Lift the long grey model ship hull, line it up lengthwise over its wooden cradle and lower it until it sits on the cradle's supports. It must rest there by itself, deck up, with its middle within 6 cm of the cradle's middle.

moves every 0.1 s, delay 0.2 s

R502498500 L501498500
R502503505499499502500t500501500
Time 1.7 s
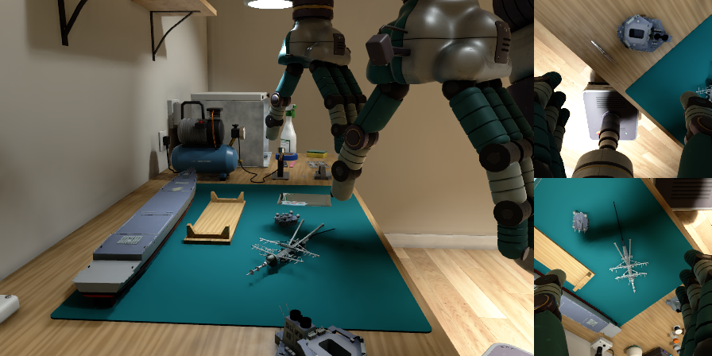C512 R522525471500600500566500425201t500381732i537616735m500616735r463616735e584350504 L548534371500600500433500574202t500620732i537383734m500383734r463383734e630371383

R503512512498498505500t500505502i500498501m500498501r500498501 L502498500
R502522522497496509500t500502500i500498500m500498500r500498500
R498529529495494512500t500507500i500492500m500492500r500492500
R494527529494493511500t500509499i500489499m500489499r500489499
R491520524495494509500t500509499i500490499m500490499r500490499
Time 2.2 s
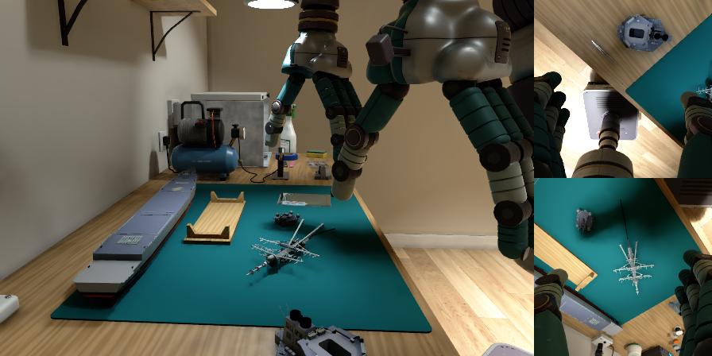C512 R522532476492600497569503428201t500384733i537614735m500614735r463614735e583350505 L548534371500600500433500574202t500620732i537383734m500383734r463383734e630371383

R489514518497495507500t500507499i500489499m500489499r500489499e487511510
R489512516497496505500t500506499i500495500m500495500r500495500e486512512
R488511515497496505500t500506500i500493500m500493500r500493500
R486509515497495504500t500507500i500490500m500490500r500490500
R486507514498495503500t500508500i500495500m500495500r500495500
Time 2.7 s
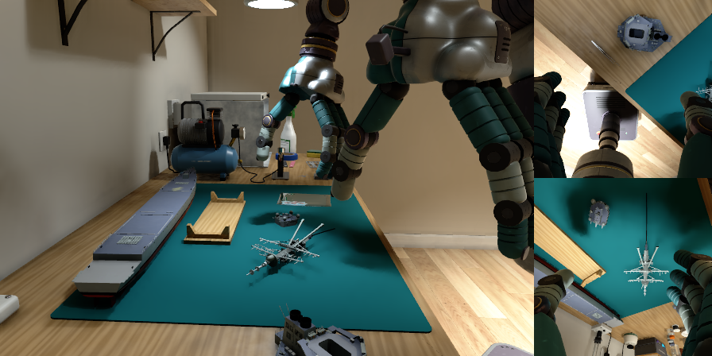C512 R516542487480597488575507435173t500397732i537598734m500598734r463598734e578355512 L548534371500600500433500574202t500620732i537383734m500383734r463383734e630371383

R485505513498495503500t500509499i500494500m500494500r500494500
R485505512497495503500t500501500i500498500m500498500r500498500
R485505512497495503500t500501501i500495501m500495501r500495501
R477506513497494503500t500501500i500496500m500496500r500496500e492522532
R471508513497493503500t500507500i500495500m500495500r500495500
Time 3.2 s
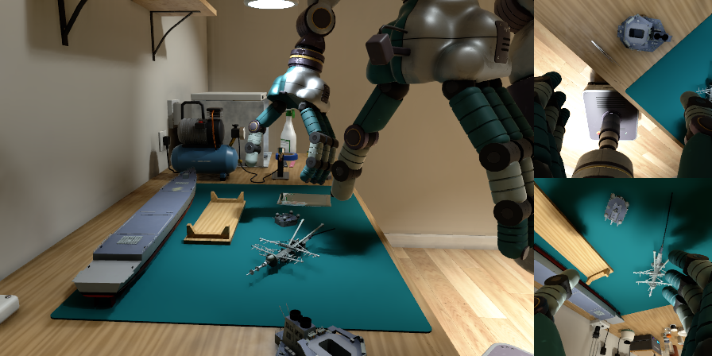C512 R508547493477596483581508442155t500405732i537589734m500589734r463589734e574362525 L548534371500600500433500574202t500620732i537383734m500383734r463383734e630371383

R465508514497491503500t500511500i500496500m500496500r500496500e488532536
R458506516497489503500t500501500i500499500m500499500r500499500
R450504515497488502500t500506500i500495500m500495500r500495500e488544544
R446503514497488502500t500499500i500497500m500497500r500497500e486550543
R445503512498489502500t500504499e483552534
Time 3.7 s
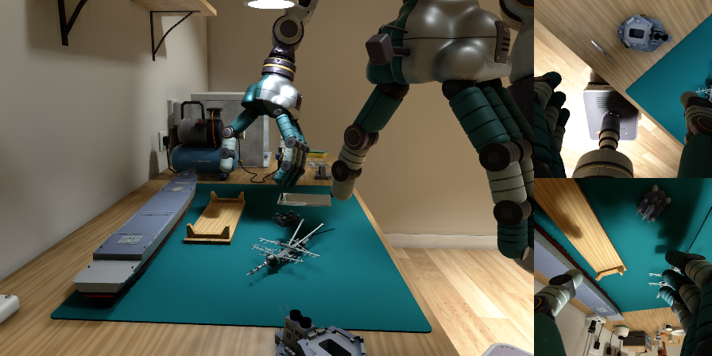C512 R490551500478594475589509456143t500412732i537584735m500584735r463584735e570375541 L548534371500600500433500574202t500620732i537383734m500383734r463383734e630371383

R444501507499488503500t500503500i500498500m500498500r500498500e481552525
R444501503501488503500t500510500i500494500m500494500r500494500e477552514
R444500499502489503500t500499500i500499500m500499500r500499500
R446499496503489504500t500499500i500502500m500502500r500502500
R449498493504489504500
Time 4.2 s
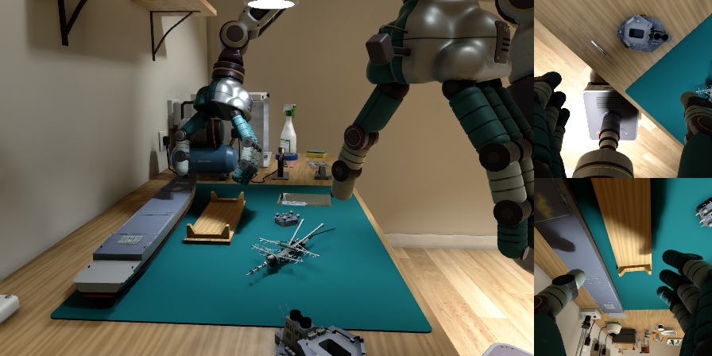C512 R464552504485594470597508476133t500417732i537579734m500579734r463579734e561400556 L548534371500600500433500574202t500620732i537383734m500383734r463383734e630371383

R456498492505491505500
R466498491505493505500
R477498493505496505500
R488497495503498504500
hold
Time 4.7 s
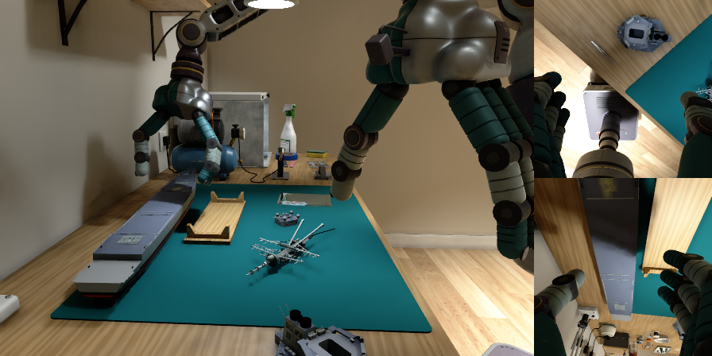C512 R439552502489595472599511496136t500416732i537580735m500580735r463580735e548418549 L548534371500600500433500574202t500620732i537383734m500383734r463383734e630371383

hold
hold
L501499500
R502498499
hold
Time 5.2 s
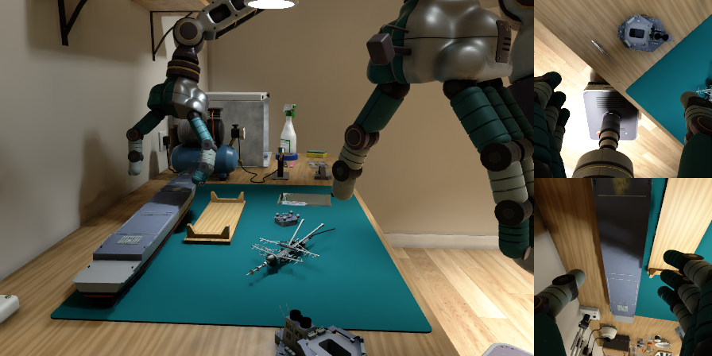C512 R436552501486595474599514497136t500416732i537581735m500581735r463581735e547418546 L548534371500600500433500574202t500620732i537383734m500383734r463383734e630371383

R503496499
R503496499
hold
hold
R499508497501500500500
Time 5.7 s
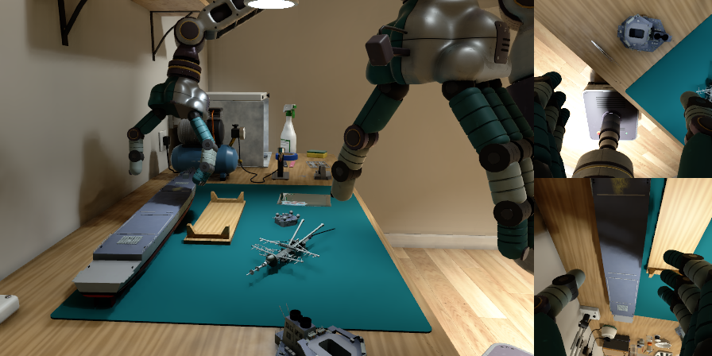C512 R437552500486595474599514497136t500416732i537581735m500581735r463581735e547417546 L548534371500600500433500574202t500620732i537383734m500383734r463383734e630371383

R497521494502500499500t500504500i500497500m500497500r500497500
R496534491t500509500i500491500m500491500r500491500
R496538491502500499500t500502500i500499500m500499500r500499500
R497536491t500506500i500498500m500498500r500498500
R498530491t500501500i500496500m500496500r500496500
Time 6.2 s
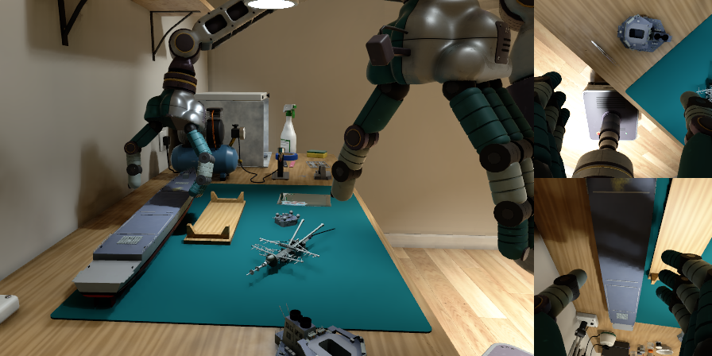C512 R435562498488596475599512497126t500421732i537575734m500575734r463575734e543423543 L548534371500600500433500574202t500620732i537383734m500383734r463383734e630371383

R499521494t500507500i500489500m500489500r500489500
R499514496t500509500i500488500m500488500r500488500
R500506499t500510500i500488500m500488500r500488500
Rt500508500i500488500m500488500r500488500
Rt500511500i500488500m500488500r500488500
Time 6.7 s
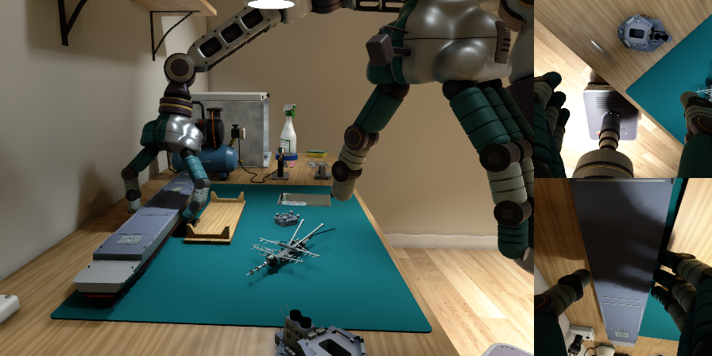C512 R433575495488596476599511498108t500428732i537565734m500565734r463565734e539434539 L548534371500600500433500574202t500620732i537383734m500383734r463383734e630371383

Rt500511500i500488500m500488500r500488500
R501497500t500500499i500499500m500499500r500499500
Rt500505499i500500499m500499500r500498500
Rt500511498i500497499m500496499r500496499
Rt500514498i500494499m500494499r500493499
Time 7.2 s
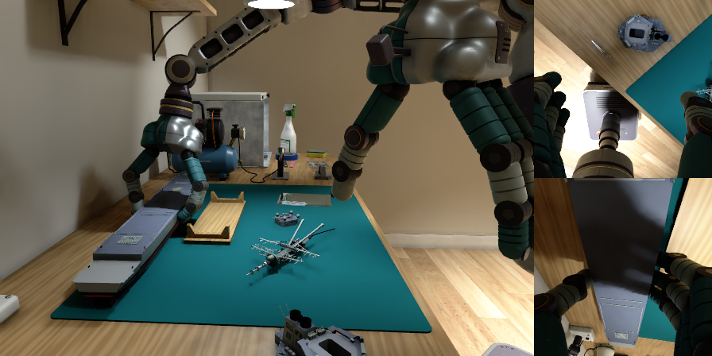C512 R434576495488596476599512498092t500434732i537554735m500555735r463556735e539435539 L548534371500600500433500574202t500620732i537383734m500383734r463383734e630371383

Rm500493499
Rt500514499i500492500m500491499r500491499
hold
Ri500492499
hold
R501496500
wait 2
R501490501
R501482501
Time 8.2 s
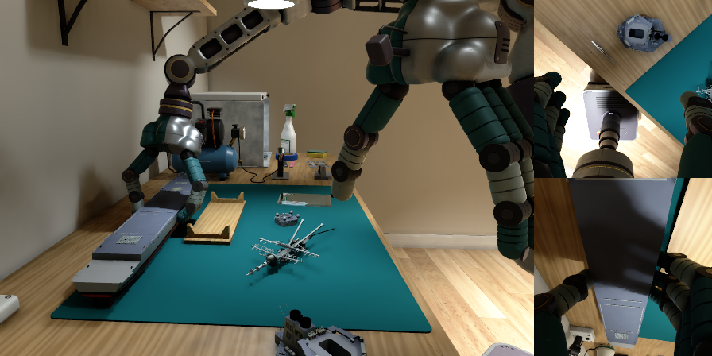C512 R433576495488596476599512498089t500437732i537554735m500555735r463556735e539435539 L548534371500600500433500574202t500620732i537383734m500383734r463383734e630371383

R500472501
R502465501
R507461504r500490499
R515460509
R527469515500501499500
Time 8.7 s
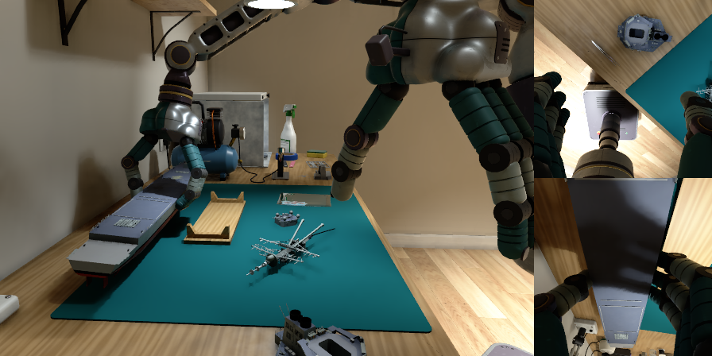C512 R433567495487596476599513497087t500438732i537553734m500554735r463555735e540428540 L548534371501600500433500574202t500620732i537383734m500383734r463383734e630371383

R537482519
R542493522499501499500t500514498i500493499m500491498r500491498e521483526
R543496523e524492533
R543497523
R542498522499500498500
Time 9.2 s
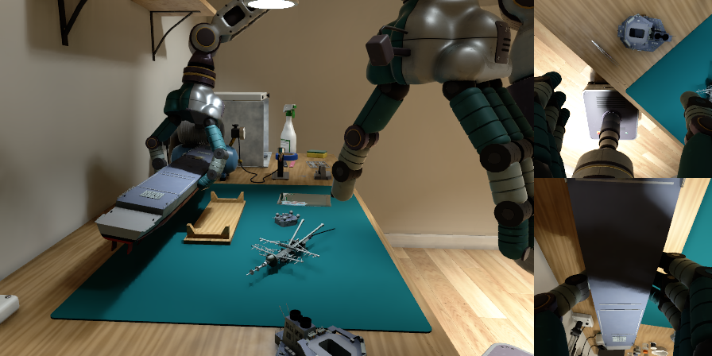C512 R448556504486596477599514495084t500439732i537551734m500552734r463553735e550411548 L548534371501600500433500574202t500620732i537383734m500383734r463383734e630371383

R535501518
R528505514499501498500e511506518
R518510509e505517518
R510511504
R504507500
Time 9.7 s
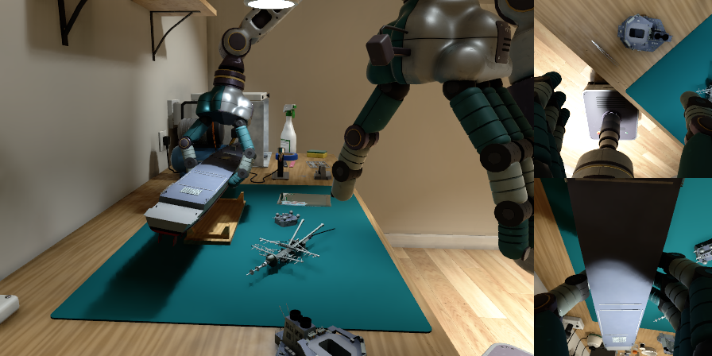C512 R466558513486596477599513494084t500439732i537551734m500552734r463552735e562404560 L548534371501600500433500574202t500620732i537383734m500383734r463383734e630371383

hold
hold
hold
R501496500
R501497500
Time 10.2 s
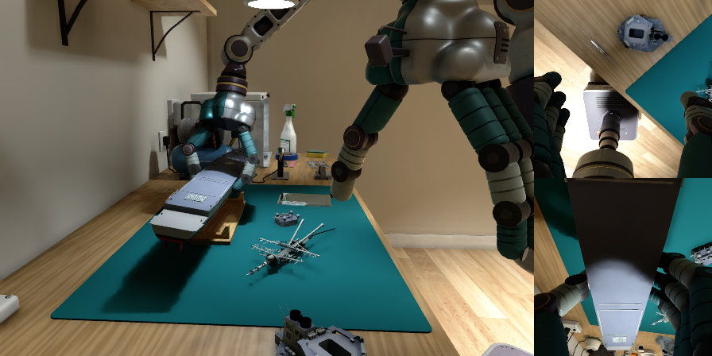C512 R467562514487596477599512494084t500439732i537551734m500552734r463552735e562408563 L548534371500600500433500574202t500620732i537383734m500383734r463383734e630371383

R501498500500499498500
R501500500500499496500
R501502501500498494500
R501505502500498493500
R500507501500498493500
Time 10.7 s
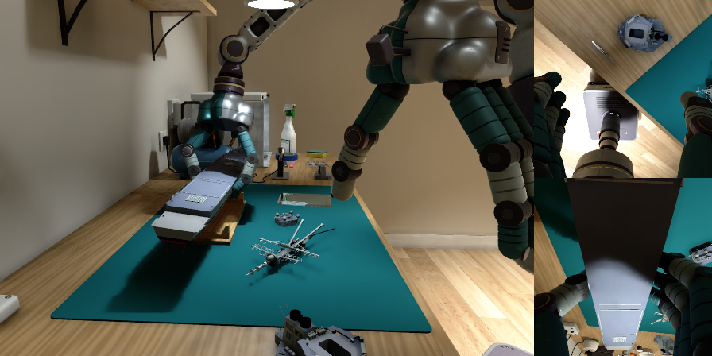C512 R467563514491597476600508495084t500439732i537551734m500552734r463552735e561410562 L548534371500600500433500574202t500620732i537383734m500383734r463383734e630371383

R500510500500499493500
R501512500500499496500
R501514500
R503512501
R502508501
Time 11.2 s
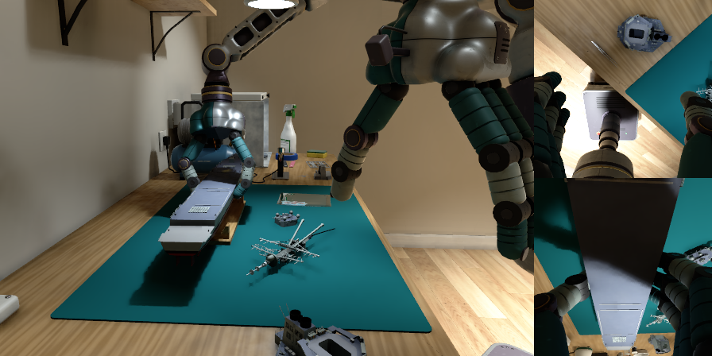C512 R467569514504597476600496498084t500439732i537551734m500552734r463552734e555421560 L548534371500600500433500574202t500620732i537383734m500383734r463383734e630371383

R502504500
R501502500
hold
hold
R501501500t500507500i500497500m500496500r500495500
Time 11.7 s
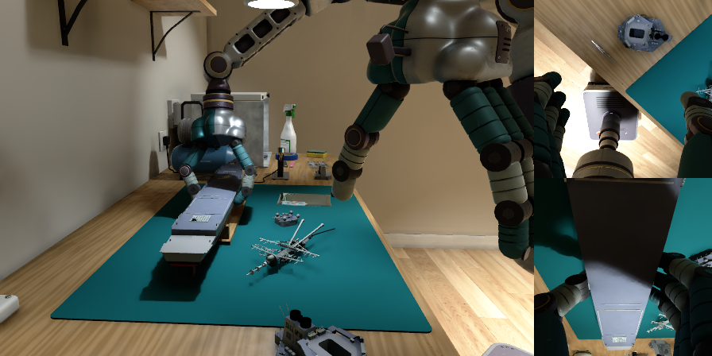C512 R467573514502597476600497498083t500440732i537551734m500552734r463552734e554424560 L548534371500600500433500574202t500620732i537383734m500383734r463383734e630371383

R501500500t500499500i500499500m500499500r500500501
Ri500501500m500501500r500501500
R501499500t500498500i500502500m500502500r500501500
R501498500t500498500i500502500m500502500r500502500
R501495500t500497500i500503500m500503500r500503500
R501489501t500492500i500512500m500511500r500511500
R501482503t500487500i500517500m500516500r500515500
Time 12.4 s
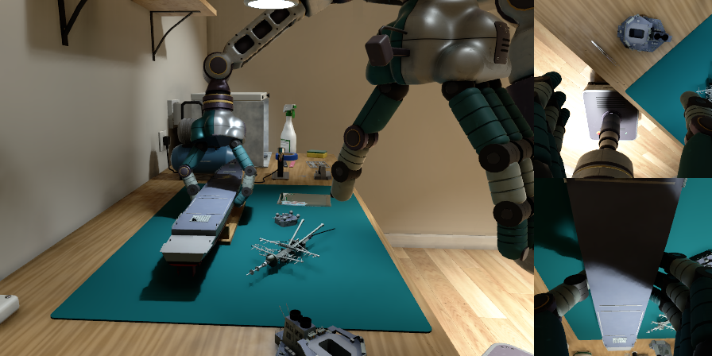C512 R467574514502597476600497498088t500437732i537553734m500554734r463555735e554424560 L548534371500600500433500574202t500620732i537383734m500383734r463383734e630371383

R501474505t500484500i500519500m500519500r500518500
R501469507t500482500i500518500m500518500r500518500
R500462509t500481500i500518500m500518500r500518500
R499458509t500482500i500518500m500517500r500517500
R499457509t500489500e507486501
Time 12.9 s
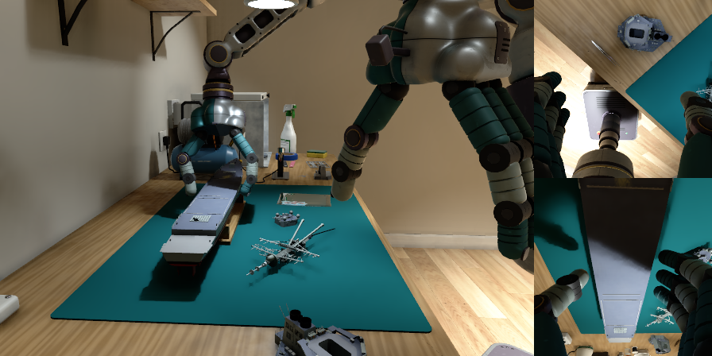C512 R466565516502597476600498498127t500420732i537575735m500575735r463576735e556418561 L548534371501600500433500574202t500620732i537383734m500383734r463383734e630371383

R501461509t500496500
R502468508
R501474506
R501485503r500501499
R501493501
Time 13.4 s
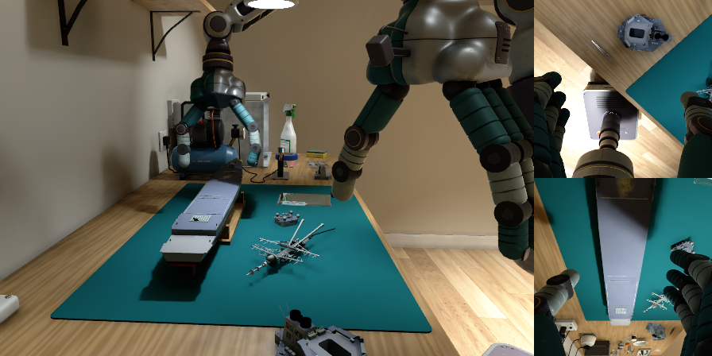C512 R466546521501597476600498498158t500405732i537592735m500592735r463592735e562407562 L548534371501600500433500574202t500620732i537383734m500383734r463383734e630371383

hold
hold
hold
hold
hold
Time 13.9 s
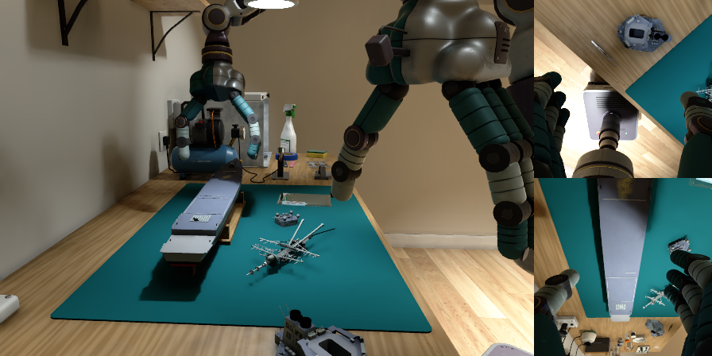C512 R466542521502597476600497498158t500405732i537593735m500592735r463593734e562406562 L548534371500600500433500574202t500620732i537383734m500383734r463383734e630371383

R502499500
hold
hold
hold
hold
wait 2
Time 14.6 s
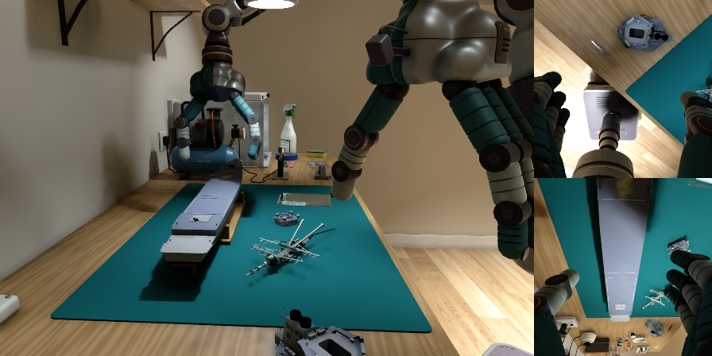C512 R466543521502597476600497498158t500405732i537593735m500592735r463593734e562406562 L548534371500600500433500574202t500620732i537383734m500383734r463383734e630371383

hold
hold
hold
hold
hold
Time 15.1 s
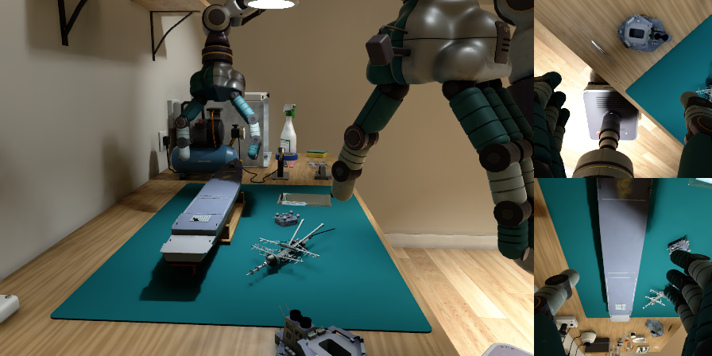C512 R466543521502597476600497498158t500405732i537593735m500592735r463593734e562406562 L548534371500600500433500574202t500620732i537383734m500383734r463383734e630371383

done
